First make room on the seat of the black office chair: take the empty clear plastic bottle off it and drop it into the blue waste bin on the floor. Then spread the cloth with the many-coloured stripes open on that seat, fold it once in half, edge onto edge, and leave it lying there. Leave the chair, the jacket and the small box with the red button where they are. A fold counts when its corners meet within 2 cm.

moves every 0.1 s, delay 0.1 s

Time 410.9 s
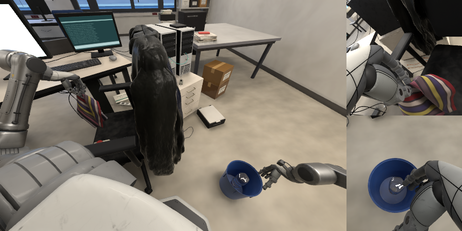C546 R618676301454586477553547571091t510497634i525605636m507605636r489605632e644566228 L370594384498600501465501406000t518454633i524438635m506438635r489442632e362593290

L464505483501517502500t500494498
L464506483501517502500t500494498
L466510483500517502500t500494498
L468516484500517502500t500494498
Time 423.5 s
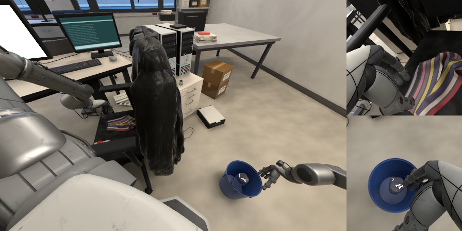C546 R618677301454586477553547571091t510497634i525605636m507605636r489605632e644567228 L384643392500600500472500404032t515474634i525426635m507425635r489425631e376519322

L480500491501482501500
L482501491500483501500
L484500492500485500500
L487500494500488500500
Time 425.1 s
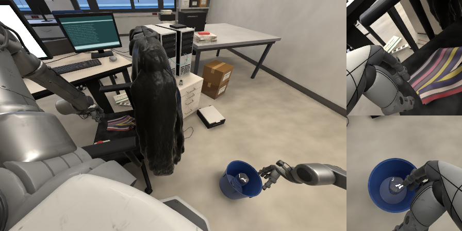C546 R618677301454586477553547571091t510497634i525605636m507605636r489605632e644567228 L374647386508600497512496401032t515474634i525426635m507425635r489425631e385517330

L518509495495506490500e484512490
L519509494494506490500e480516487
L519510493494506491500e478519485
L517510493494506492500e478522483
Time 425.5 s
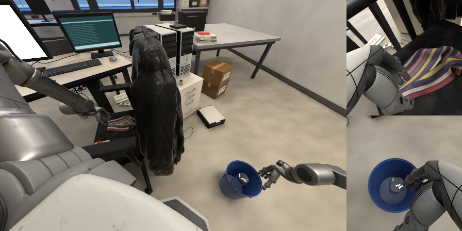C546 R618677301454586477553547571091t510497634i525605636m507605636r489605632e644567228 L383652384522597487502486401032t515474634i525426635m507425635r489425631e378522325

L513510493494505495500
L511509495494504497500e478527481
L507509497495503500500e478529478
L502508498497502503500e480530478
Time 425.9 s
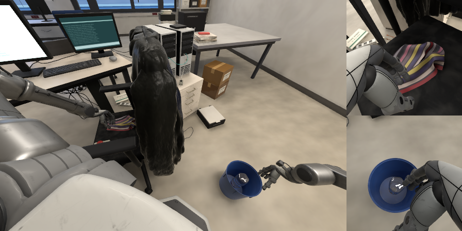C546 R618677301454586477553547571091t510497634i525605636m507605636r489605632e644567228 L389657381526593475494476403032t515474634i525426635m507425635r489425631e368532318

L499506502499500504500e483529479
L495505505501497506500e485531480
L493504508503496508500e487531480
L491502510506494509500
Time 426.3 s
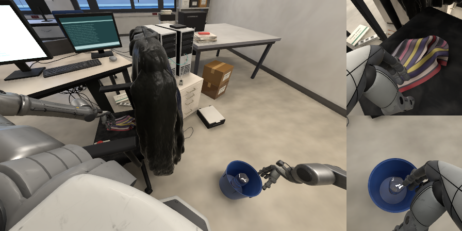C546 R618677301454586477553547571091t510497634i525605636m507605636r489605632e644567229 L388660382520594473496473404032t515474634i525426635m507425635r489425631e361545309

L489499512508493509500
L488497512508492508500e493530482
L489495513509491508500e496526486
L490493512509492507500e497524486
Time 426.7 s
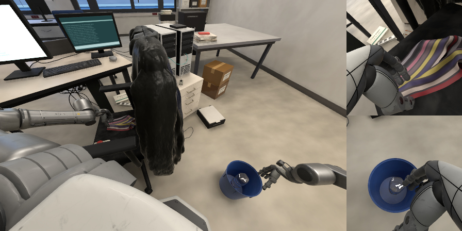C546 R618676301454586477553547571091t510497634i525605636m507605636r489605632e644566229 L382660389509599486511485402032t515474634i525426635m507425635r489425631e357557300

L490493510509493506500e498519488
L491494507508493505500e499517491
L494494506506494504500e500515494
L496495504505496502500e500510496
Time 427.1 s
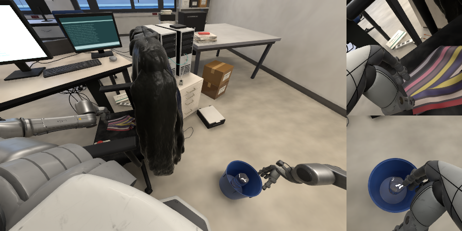C546 R618677301454586477553547571091t510497634i525605636m507605636r489605632e644567229 L378658394502600497522497403032t515474634i525426635m507425635r489425631e356566295

Le500505498
hold
hold
Li500498500
Lt498511502i500484500m500493500r500497500
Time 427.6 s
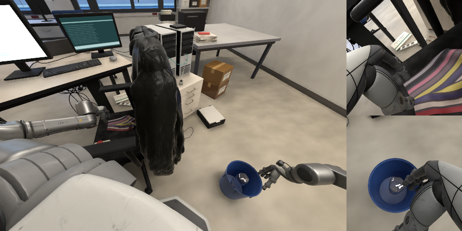C546 R618677301454586477553547571091t510497634i525605636m507605636r489605632e644567229 L377657395500600501526501403032t515474634i525426635m507425635r489425631e356569294

L500498499t495532500i501460494m500477499r500483500
Lt493552489i500447484m500454491r500461495
Lt494550481i499456481m500446480r500446483
Lm500464483r500455480
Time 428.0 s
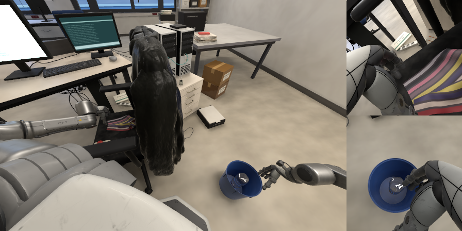C546 R618677301454586477553547571091t510497634i525605636m507605636r489605632e644567229 L377657395500600501526501403099t509507634i526385629m507398633r489405631e356569294

Lt499515489i500487490
Li500494495m500492494r500490492
Lr500495496
Lt500503496
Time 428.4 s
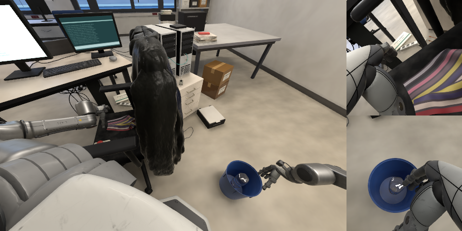C546 R618677301454586477553547571091t510497634i525605636m507605636r489605632e644567229 L377657395500600501526501403104t506537619i525358612m507361616r489360611e356569294

hold
L500501499t500500499i500502503m499503503r500503503
L500508499500500501500t500496503i500506506m499507506r500507506
L500513499t501492506i500509508m500510508r500510509
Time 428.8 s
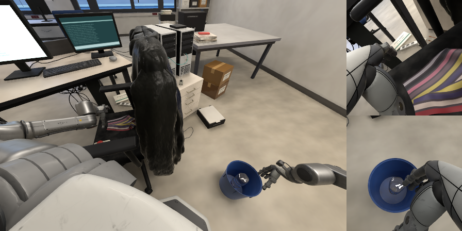C546 R618677301454586477553547571091t510497634i525605636m507605636r489605632e644567229 L377658395500600501526501403104t506539615i525359614m506359615r489359611e356569294

L500508499t501491509i500510509m500510509r500510509
L500501499t501488509i500511509m500510509r500510509
Lt501489506i500511508m500510508r500511508
Lt501490504i500511507m500511507r500511507
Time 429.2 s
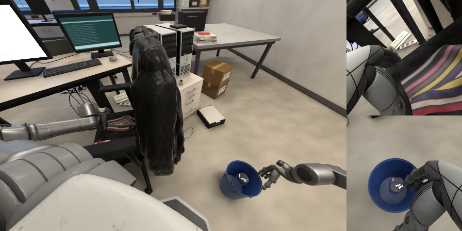C546 R618677301454586477553547571091t510497634i525605636m507605636r489605632e644567229 L377661395499600501525501403104t507526625i525372626m506373626r489372622e356573294

Li500511506m500511506r500511506
Lt501496501i500511506m500511505r500510505
Lt501496501i500510504m500511503r500510503
L500502499t501494504i500510503m500511502r500511502
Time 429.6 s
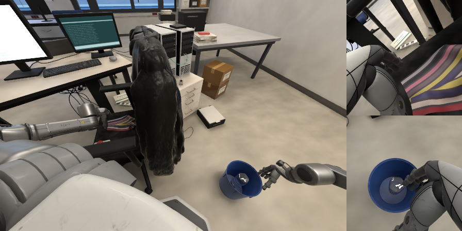C546 R618677301454586477553547571091t510497634i525605636m507605636r489605632e644567229 L377661395499600501526501403104t508518629i525385633m506385634r489385630e356573294

L500514499t501494504i500509501m500509501r500510501
L500523499501500500500t501492503i500509500m500509500r500510500
L500524500t501491502i500509500m500510500r500510500
L500521500t502490501i500509500m500511500r500510500
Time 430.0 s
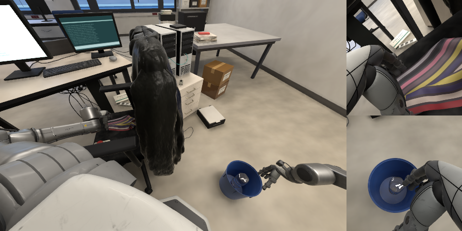C546 R618677301454586477553547571091t510497634i525605636m507605636r489605632e644567229 L377667395499600501526502403095t509510633i525398636m506398635r489398631e358578293

L501516499t502490500i500510500m500511500r500510500
L501510499t502490500i500511500m500510500r500510500
L500504499t502491500i500511500m500510500r499510500
Lt502490500i500510500m500505500r499505500
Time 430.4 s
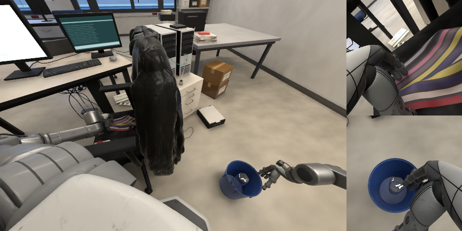C546 R618677301454586477553547571091t510497634i525605636m507605636r489605632e644567229 L377675395499600502525502403068t511496634i525411635m506412635r489412631e360586293

Lt502490500i500505500m500505500r500505500
Lt502489500i500503500
Lt500499500m500501500r500504500
Lt500496499i500506499m500503499r500505500
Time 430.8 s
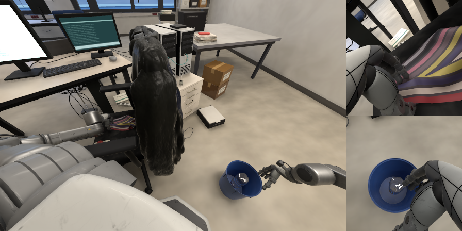C546 R618677301454586477553547571091t510497634i525605636m507605636r489605632e644567229 L377675395499600502525502403048t513484634i525420636m506420635r489419631e360586293

Lt500498500i501500500m500501500r500500499
Lt501495500i500499500r500498500
L500500499i500502500m500501500r500501500
L500502499t500499500i500499500m500499500r500502500
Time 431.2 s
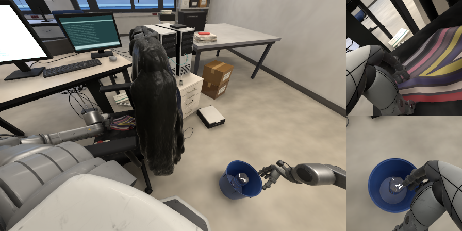C546 R618677301454586477553547571091t510497634i525605636m507605636r489605632e644567229 L377675395499600502525502403042t514480634i525422635m506421635r489421631e360586293

L500503500t500499500r500499500
L500504500t500498500
L500504499
Lt500501500i500496500m500496500r500496500
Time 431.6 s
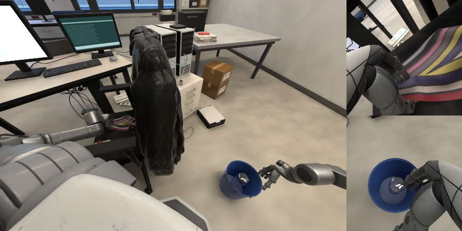C546 R618677301454586477553547571091t510497634i525605636m507605636r489605632e644567229 L377675395499600502525502403042t514479634i525421635m506421635r489421631e360587294

L500503499
Lm501496500
Lt500502501m501497500
Lt499504501i500497500m500496500r500498500
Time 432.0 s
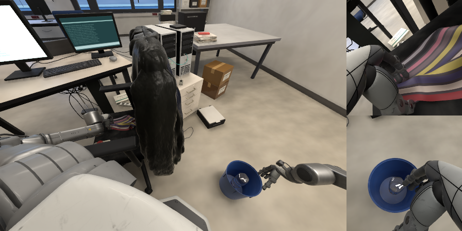C546 R618677301454586477553547571091t510497634i525605636m507605636r489605632e644567229 L377675395499600501525502403046t514479634i525418635m506418635r489417631e360587294

Lt499507500i500496500m500495500r500497500
Lt499507500m500498500r500497500
Lt499508500
Lt498509501i500499500r500498500
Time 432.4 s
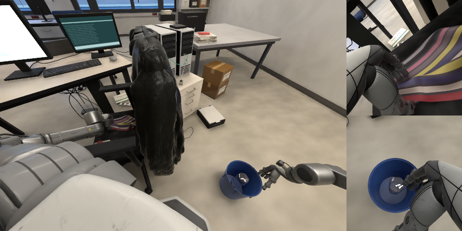C546 R618677301454586477553547571091t510497634i525605636m507605636r489605632e644567229 L377675395499600502525502403051t513481634i525414635m507413635r489414631e360587294

L500504498t498512500i500497500m500498500r500496500
Lt498513500r500497500
Lt498513500
hold
hold
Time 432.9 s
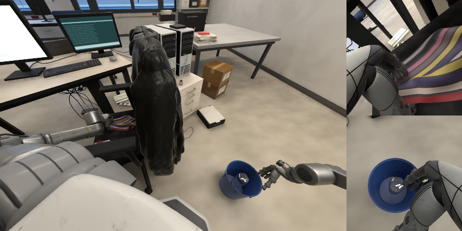C546 R618677301454586477553547571091t510497634i525605636m507605636r489605632e644567229 L377675396499600502525502403059t513486634i525411635m507412635r489411631e360587294

Lt498510500i500498500m500497500r500498500
Lt498512499i500496500m500496500r500496500
hold
hold
Lt499508500i500496500m499495501r500496500
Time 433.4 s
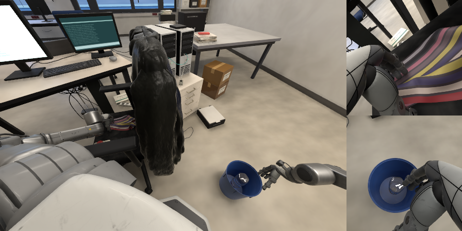C546 R618677301454586477553547571091t510497634i525605636m507605636r489605632e644567229 L377676395499600501525501403069t511494634i525408635m507409635r488408631e360587294

Lt499505500i499495500m499494501
L499504498t499505500i499493500m499492501r500496500
Lt499504500m500489501r500496500
L499504498i500497500m500488500r500496500
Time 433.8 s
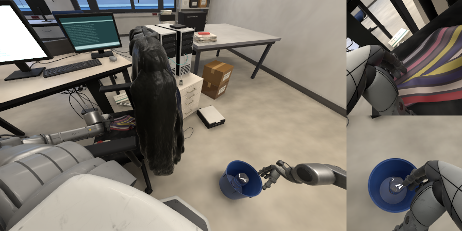C546 R618677301454586477553547571091t510497634i525605636m507605636r489605632e644567229 L377676395499600502525502403081t510501633i524403635m506406635r488403631e360587293

Lt499505499i501497500m500485500r500495500
Li500496500m500486500r500496500
Lt499506499i500495500m500488500r500495500
L499503498m500490500
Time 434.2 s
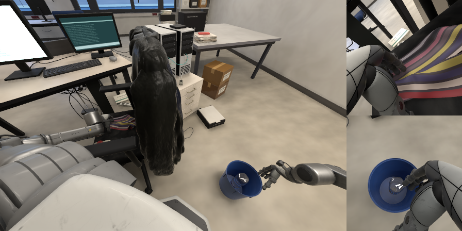C546 R618677301454586477553547571091t510497634i525605636m507605636r489605632e644567229 L377676395499600502525502403093t510505633i525398635m506395635r488397631e360587293

hold
Lt499504500i500497500m500492500r500496500
Li500497500
L500504499t499504499i500496500r500496500
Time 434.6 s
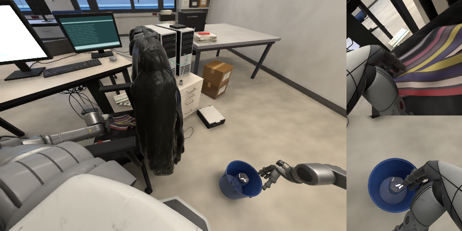C546 R618677301454586477553547571091t510497634i525605636m507605636r489605632e644567229 L377676395499600502525503403102t509509633i525393635m507387635r488393631e360588293

Lt499505498i500495499m499495499r500496500
Lm499496500
Li500497499
L499503498t499506498i500494498m500496498r500496498
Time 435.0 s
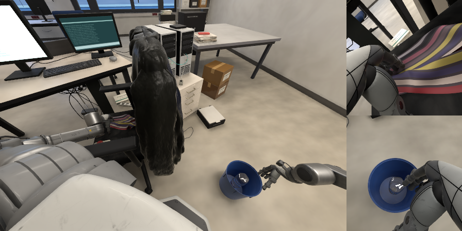C546 R618677301454586477553547571091t510497634i525605636m507605636r489605632e644567229 L377676395499600502525503403104t509512632i525388635m506382634r488388631e360588293

Li500497499
L499504499t499505498i500498498m500496497r500496498
Lt499506497i500496497m500496497r501496498
L500504498t499504499i500496498m500498499r501498499
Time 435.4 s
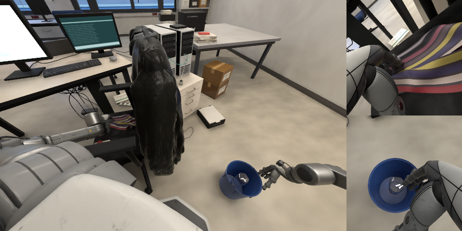C546 R618677301454586477553547571091t510497634i525605636m507605636r489605632e644567229 L377677395499600503525503403104t508515631i525383633m506380633r488384630e360588293

Lt499506497i501493495m500499499r500496497
Lt500502499i501492495m500503501r500498499
L500504498t499506495i501490491m500500498r500496497
Lt500501498i500500499m500503501r500500501
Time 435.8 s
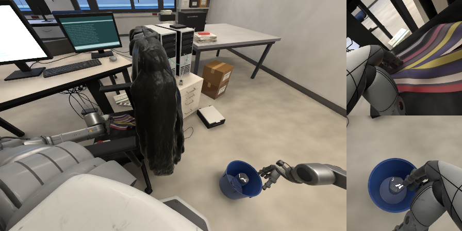C546 R618677301454586477553547571091t510497634i525605636m507605636r489605632e644567229 L377677395499600502525503403104t508520629i525378630m506377630r489379627e361589293

L500504498t500504497i500501500m500499499r500497498
Lt499508496i499498499m500496496r500494496
L499504498t499512494i500493495m500491492r500493494
L499504498t499509495i500498499m500496497r500497498
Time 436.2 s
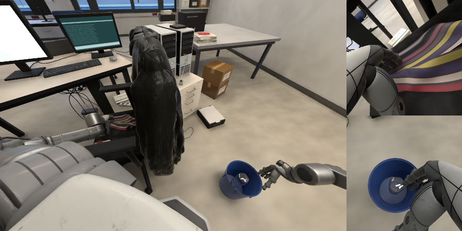C546 R618677301454586477553547571091t510497634i525605636m507605636r489605632e644567229 L377678395499600502525502403104t507521627i525375627m506376628r489375624e361589293

L500504497t499513491i500498498m500497498r500497498
L501503498t499510491i500496497m500497498r500495496
L500503499t500509488i500491492m500493494r500492493
L500503500500500500500t500499499i500496497m500496497r500496497
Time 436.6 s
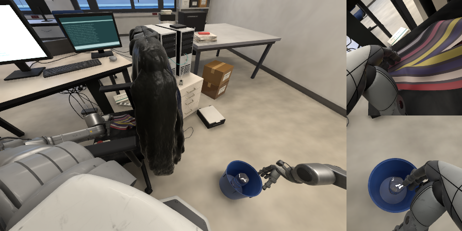C546 R618677301454586477553547571091t510497634i525605636m507605636r489605632e644567229 L377679394499600502526502403104t506535619i525370623m506369623r489369620e361590292

L500504500t500500499i500496496m500495495r500495496
L500504499t500505497i500495495m500493494r500494494
L500505499t499506496i500493493m500491492r500493493
L500505499t499506495m500495495r500495495
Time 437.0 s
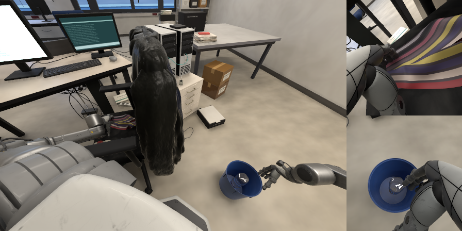C546 R618677301454586477553547571091t510497634i525605636m507605636r489605632e644567229 L377680394499600501525501403104t506536617i525363617m506361616r489362613e362591293

L500503498m500499499
hold
Lm500501501
hold
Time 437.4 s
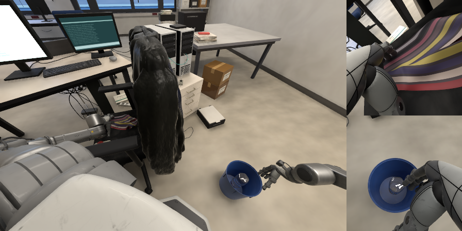C546 R618677301454586477553547571091t510497634i525605636m507605636r489605632e644567229 L377681394499600500526500403104t506540614i525358612m506356612r489357608e362591293

hold
L500492499
L499482499t500501499i500502502m500502502r500502502
L499475501t500497502i500505505m500505505r500506505
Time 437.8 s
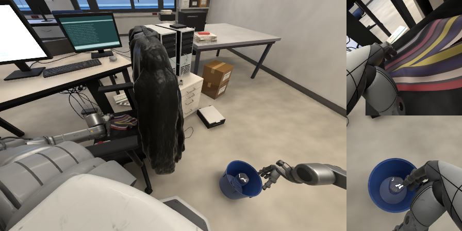C546 R618677301454586477553547571091t510497634i525605636m507605636r489605632e644567228 L377679394499600501526501403104t506540614i525358612m506357612r489357608e361590293

L499473503t501492505i500508508m500508508r500509508
L498474507t501491509i500510509m500510509r500510509
L496476511500499499500t501489509i500511509m500511509r500510509
L495478514t501488507i500511508m500511508r500510508
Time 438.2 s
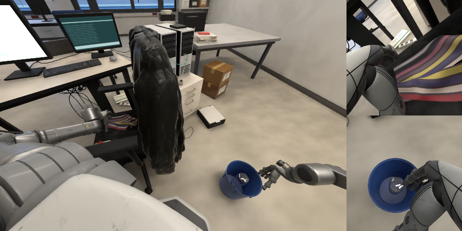C546 R618677301454586477553547571091t510497634i525605636m507605636r489605632e644567229 L376669396499600502526502403104t506533620i525366620m506366621r489366617e359582294

L494480517t501489505i500511508m500511508r500511508
L495483516500499500500i500510507m500511507r500511507
L496487512i500511506m500511506r500511506
L498492506t500498500i500511505m500511504r500511504e501491507
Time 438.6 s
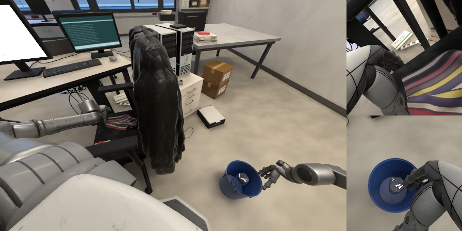C546 R618677301454586477553547571091t510497634i525605636m507605636r489605632e644567228 L374661403500600501527501404104t508518630i525381632m506382632r489382629e359575299

L499496501t500497501i500511503m500510502r500510502e501496505
Lt501494503i500510501m500510501r500510501
Lt501492504i500509500m500510500r500510500
Lt501491503i500508500m500511500r500511500
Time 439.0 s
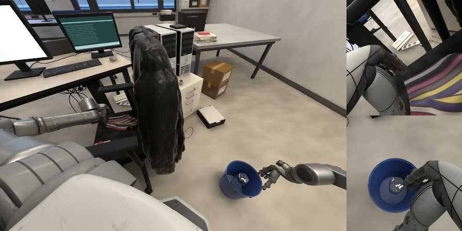C546 R618677301454586477553547571091t510497634i525605636m507605636r489605632e644567229 L373660405500600501527501404101t508513631i525397636m506396635r489395632e359573301

Lt501490502i500509500m500511500r500511500
Lt501491501i500510500m501511500r500510500
Lt501492500i500511500m501510500r500510500
Lt501491500i500510500m500505500r500505500
